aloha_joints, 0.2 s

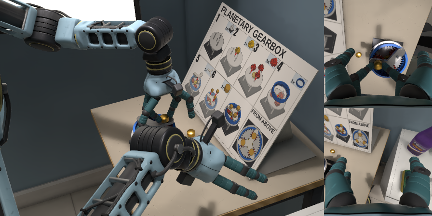R joints -16 49 -6 130 26 -54 115, 473 -263 162, 72 15 -68, 21 -98 0, 112, tips 19 -74 127, 19 75 127, -19 74 127, -19 -74 127. L joints 46 11 -58 82 48 -92 56, 474 -3 107, 1 -15 -99, -100 -2 -1, 112, tips 19 87 119, 19 -58 130, -19 -15 130, -19 16 130. Torso joints 768. Base. Camera 116 -762 763, 33 73 -59, 89 -46 -7
[0.798, 0.191, -1.014, 1.431, 0.836, -1.614, 0.970, 1.00, 0.019, 0.087, 0.119, 0.019, -0.058, 0.130, -0.019, -0.015, 0.130, -0.019, 0.016, 0.130, -0.284, 0.856, -0.098, 2.263, 0.450, -0.941, 2.016, 1.00, 0.019, -0.074, 0.127, 0.019, 0.075, 0.127, -0.019, 0.074, 0.127, -0.019, -0.074, 0.127, 0.768, 0.000, 0.000, 0.000]

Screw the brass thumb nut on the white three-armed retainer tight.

[0.882, 0.199, -1.098, 1.364, 0.993, -1.630, 0.298, 1.00, 0.019, 0.087, 0.119, 0.019, -0.058, 0.130, -0.019, 0.008, 0.119, -0.019, -0.007, 0.119, -0.283, 0.856, -0.099, 2.263, 0.450, -0.941, 2.016, 1.00, 0.019, -0.074, 0.127, 0.019, 0.074, 0.128, -0.019, 0.074, 0.128, -0.019, -0.074, 0.127, 0.767, 0.000, 0.000, 0.000]
